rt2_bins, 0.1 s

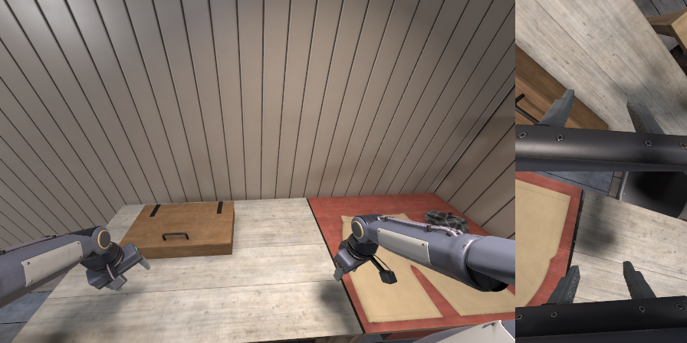R 320 -316 206, 0 0 -100, -34 94 0, 59. L 357 368 215, 15 -1 -99, -64 76 -10, 72. Base. Camera 60 -7 795, 83 -6 -56, -8 -100 0

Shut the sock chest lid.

0 128 128 128 128 128 128 118 128 128 128 128 128 128 87 128 128 128
